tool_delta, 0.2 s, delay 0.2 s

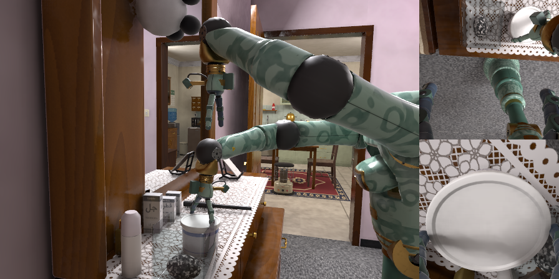R -17 276 714, -10 99 -5, 48 0 -88, 83, tips 0 -55 93, 0 54 94. L 11 28 593, 0 100 0, 28 0 96, 83, tips 0 50 96, 0 -49 97. Camera 352, 0 10 99, 100 -1 0

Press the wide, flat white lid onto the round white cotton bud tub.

R501500503t500508503i500488504 L500500500500500500500
